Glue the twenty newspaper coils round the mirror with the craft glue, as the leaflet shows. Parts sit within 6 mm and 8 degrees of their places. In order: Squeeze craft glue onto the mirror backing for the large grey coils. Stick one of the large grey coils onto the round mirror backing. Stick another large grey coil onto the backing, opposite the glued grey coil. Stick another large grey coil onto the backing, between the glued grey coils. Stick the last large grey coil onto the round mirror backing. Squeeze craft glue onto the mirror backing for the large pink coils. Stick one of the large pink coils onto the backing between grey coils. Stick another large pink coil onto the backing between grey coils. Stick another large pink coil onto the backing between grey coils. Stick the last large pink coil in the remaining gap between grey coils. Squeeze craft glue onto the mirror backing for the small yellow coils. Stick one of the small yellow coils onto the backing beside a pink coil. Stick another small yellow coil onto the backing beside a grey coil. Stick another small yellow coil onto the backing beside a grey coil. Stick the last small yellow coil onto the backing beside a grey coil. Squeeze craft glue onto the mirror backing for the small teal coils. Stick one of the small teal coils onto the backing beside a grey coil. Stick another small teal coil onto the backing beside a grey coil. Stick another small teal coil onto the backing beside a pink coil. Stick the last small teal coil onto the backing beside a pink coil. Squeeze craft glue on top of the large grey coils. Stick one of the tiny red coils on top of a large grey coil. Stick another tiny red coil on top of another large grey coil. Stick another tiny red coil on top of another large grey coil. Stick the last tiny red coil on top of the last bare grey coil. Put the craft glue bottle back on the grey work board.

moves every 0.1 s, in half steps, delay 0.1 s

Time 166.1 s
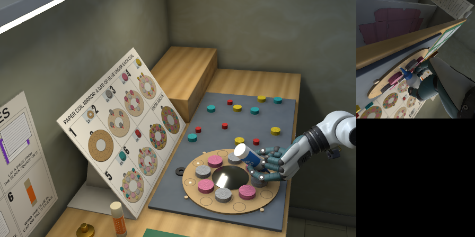C532 R540654438412518544467543416029t515523624i523566625m507567625r490542556l478542551e665609424

R495466490500494500500
R493466478500488500500
R492470460500482500500
R488480446500476500500
R486488437500472500500
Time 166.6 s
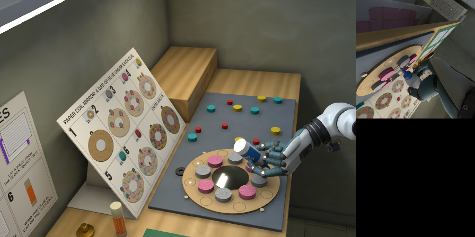C532 R539648434409518537473543414029t515523624i523566625m507567625r490542556l478542551e665609427

R483496433500472500500
R484504436500474500500
R485514443500476500500
R490524460500482500500
R492528476498488499500
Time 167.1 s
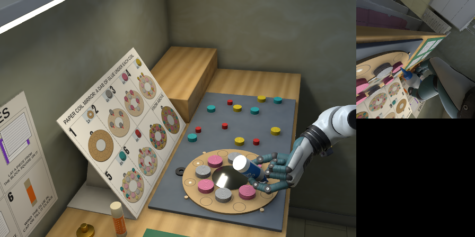C532 R535648418403518516493543410029t515523624i523566625m507567625r490542556l478542551e660612422

R495526490
R497520497
hold
hold
hold
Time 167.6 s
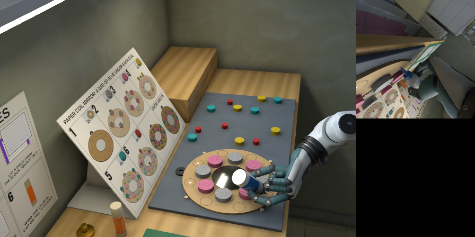C532 R535654416402518512497542409029t515523624i523566625m507567625r490542556l478542551e659613422

R497486497
R493474497
R487468495495502496500
R483470494489506494500
R481472493479512488500
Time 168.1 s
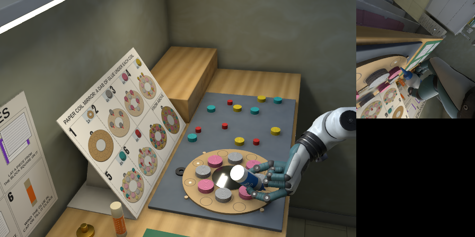C532 R533649415403521513496539408029t515523624i523566625m507567625r490542556l478542551e658614421

R479474492472516485500
R479478494467518481500
R479480494465518480500
R477480493467516481500
R477482493467516481500
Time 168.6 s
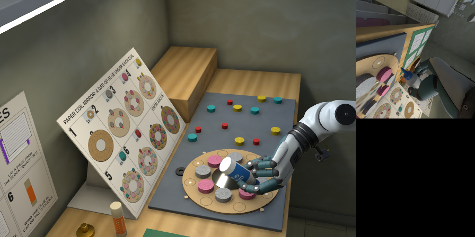C532 R529645414410539518487515402029t515523624i523566625m507567625r490542556l478542551e652616419

R477482493467518481500
R477484493467518481500
R476486495466518483500
R475488497466516483500
R475488497467516481500
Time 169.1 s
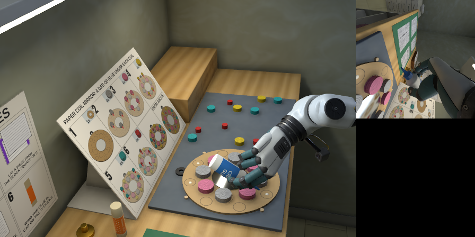C532 R524643413420557517473490404029t515523624i523566625m507567625r490542556l478542551e645618419

R474486496465516480500
R474488494465518480500
R476490495466518483500
R476490495466518483500
R476492495467516481500
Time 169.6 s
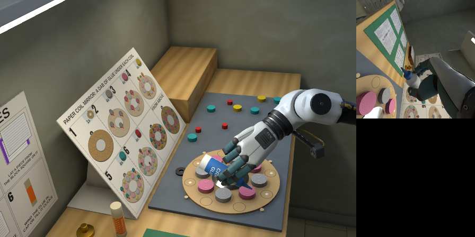C532 R518641412432573508457469415029t515523624i523566625m507567625r490542556l478542551e637619420

R474492496467516481500
R474492496467516481500
R474492496466518483500
R475492497466516483500
R475494497466516483500
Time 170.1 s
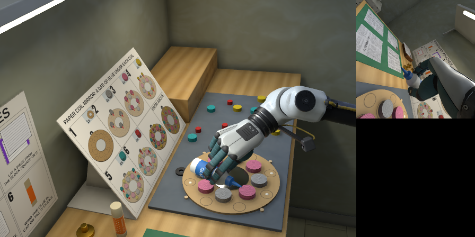C532 R512640411445583494440455434029t515523624i523566625m507567625r490542556l478542551e630619421

R475494499468516483500
R484496498479512488500
hold
hold
hold
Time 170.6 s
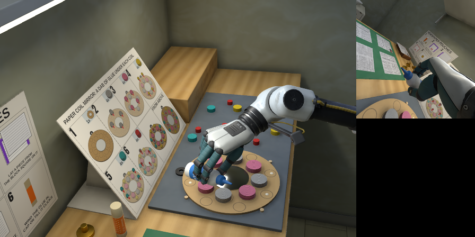C532 R509640411451586485431451446029t515523624i523566625m507567625r490542556l478542551e626619421

hold
hold
R503498499
hold
hold
R501496498
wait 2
R491496496486506492500
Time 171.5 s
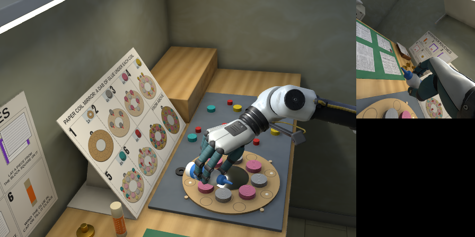C532 R510640411451586485432451446029t515523624i523566625m507567625r490542556l478542551e626619421

R480496497473512486500t500521494i500491497
R474496496467516481500
R475498497465516480500
R475498497464516482500
R477500500464516482500
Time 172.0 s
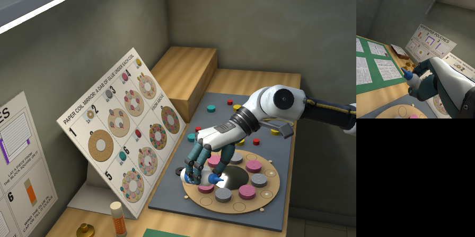C532 R505640410460586467420450467028t515523624i524565625m507568625r490542556l478542551e620619422

R477500498466516483500
R477500498467516481500
R477502498467516481500
R477502498465516480500t502521494i498492498
R479504498466516483500
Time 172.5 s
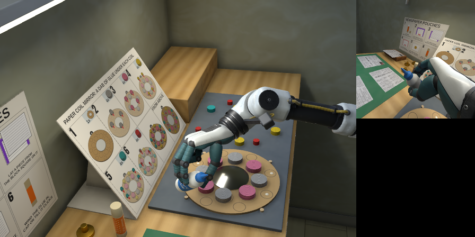C532 R499641409468579447409458493028t515523624i524565625m507568625r490542556l478542551e614618423

R479502498466516483500
R479504498467514481500
R478506496465514480500
R478508496465516480500
R480508497467516481500
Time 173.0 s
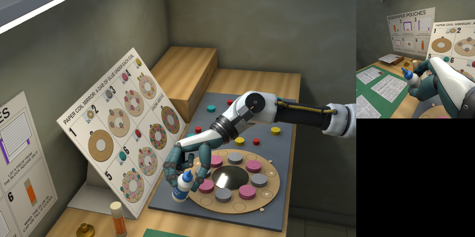C532 R494642409472567431405473513028t515524624i523566625m507568626r490542556l478542551e610617423

R480508497467514481500
R482510497466514483500
R482512497466516483500
R484516496468514482500
R482518495475510486500
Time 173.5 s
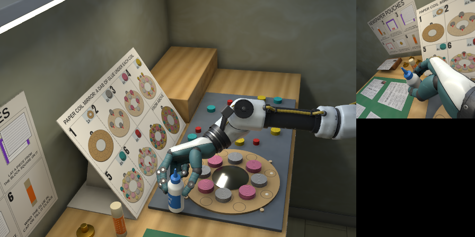C532 R489645408471547417405496531028t515524624i523566625m507568626r490542556l478542551e604615423

R482522495484506492500
R486526497t503520495
R492524499
R498516499
hold
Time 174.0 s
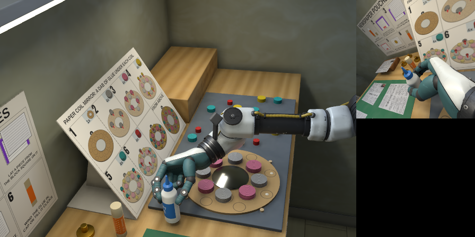C532 R486651407471542414406502533028t516523624i523566625m507568626r490542556l478542551e600614422

hold
hold
R501500496
R500504494501500503500
R500506494503498503500
R502506494502498505500
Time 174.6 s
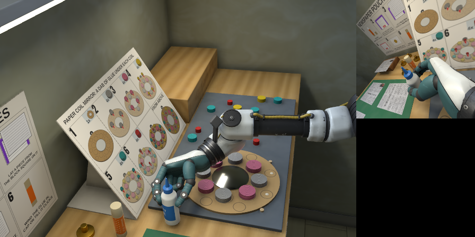C532 R486653407471543414406501533029t516523624i523566625m507568626r490542556l478542551e599614422

R501506496
R501504498501498503500
R501500498
Rt501515496i499493498m499493497
Rt500505499i500498499m500497499
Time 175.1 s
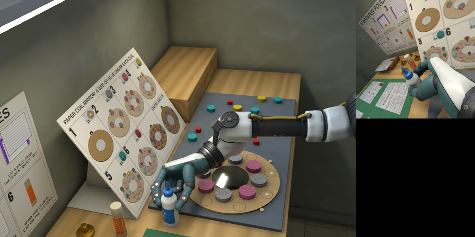C532 R485654407471543414405499532029t516523624i523566625m507568626r490542556l478542551e598613422

Rt500499500i500501500m500501500
Rt500497500i500503500m500503500
Rt500496500i500505500m500505500
Rt500484500i500519500m500518500r500500503l501498502
Rt500484500i500519500m500518500r500499504l500499503
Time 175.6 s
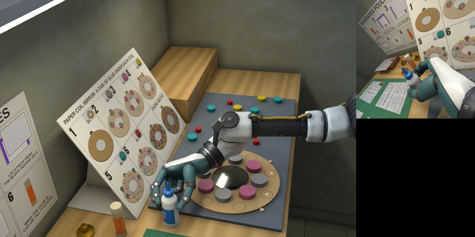C532 R485654407471543414405499532044t516516624i524574625m507576626r490542557l478541552e598613422

Rt500489500m500512500r500498507l501498506
Rr500500504
Rt499500500i500501500r500500503l500500503
Rr500500502l500500502
Rr500500502l500500502
Rr500500502
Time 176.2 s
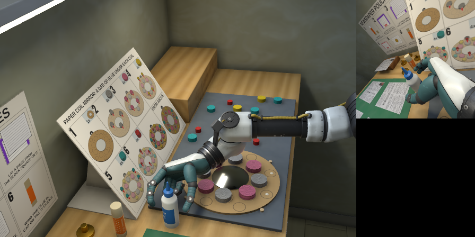C532 R486654407471543414405499532067t515506624i524588625m506588626r490541565l478539559e598613422

hold
Rr500499501
hold
R505494504
R508490514
R515484527
R520478542
R524478550507496503500
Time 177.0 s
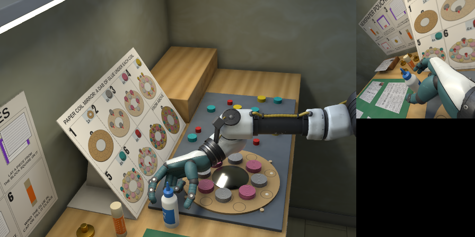C532 R487652410471543414405499532067t515506624i524588625m506588626r490540566l478539559e601613426

R524478550518490505500
R526480549528484506500
R528478551534480507500
R531478554536478507500t500512500i500488500m500488500
R533478553534478507500
